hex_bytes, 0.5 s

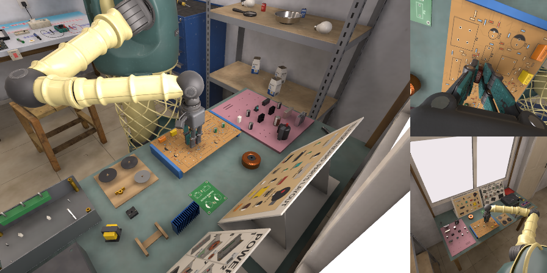R -47 569 601, 0 100 0, -69 0 73, 12. Base. Camera 629, 0 68 74, 100 0 0

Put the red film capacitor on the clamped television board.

81380E83C805823800EE3800800800
